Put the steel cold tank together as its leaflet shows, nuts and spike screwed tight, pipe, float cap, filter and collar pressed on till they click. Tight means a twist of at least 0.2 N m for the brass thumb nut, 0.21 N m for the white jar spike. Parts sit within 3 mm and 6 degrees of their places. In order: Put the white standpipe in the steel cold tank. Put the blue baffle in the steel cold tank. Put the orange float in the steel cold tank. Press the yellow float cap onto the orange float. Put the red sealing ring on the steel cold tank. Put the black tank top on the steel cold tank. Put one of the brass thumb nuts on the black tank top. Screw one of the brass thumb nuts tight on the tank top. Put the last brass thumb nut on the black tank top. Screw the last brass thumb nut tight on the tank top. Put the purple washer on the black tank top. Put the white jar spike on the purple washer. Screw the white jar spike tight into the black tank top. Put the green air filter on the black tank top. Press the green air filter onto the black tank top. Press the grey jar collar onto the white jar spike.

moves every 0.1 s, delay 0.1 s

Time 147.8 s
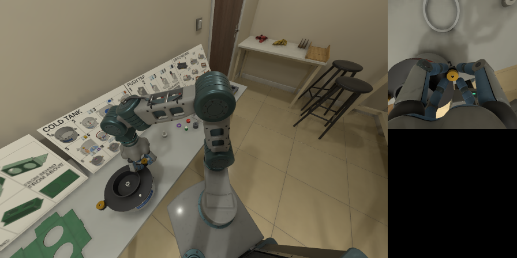C551 R443636315500600500598500480033t500475657i526500658m500526658r474500658e512550316

R500500500500505500500
R500500500500507500500t500505500i494500500m500494500r505500500
R500500500500512500500t500506500i494500500m500499500r506500500
R500500500500529500500t500506500i497500500r501500500
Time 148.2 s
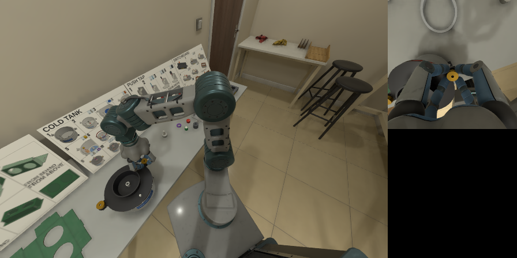C551 R443636315500600500597500474025t500479658i521500658m500523658r477500658e512550316

R500500500500546500500t500502499i496500498m500495498r504500498
R500500500500555500500t500504497i490500495m500487495r509500495e501504499
R500500500500557500500t500508495i485500492m500482492r515500493e501504499
R500499500500558500500t500509495i483500491m500481491r516500492
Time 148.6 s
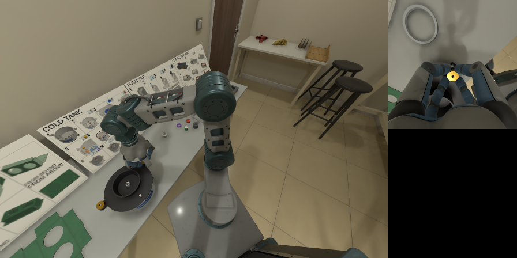C551 R443636315500600500575500433023t500481658i520500658m500523659r478500658e512550315

R499499500500558500500
R499499500500558500500
R499499500500558501500
R499499500500558501500
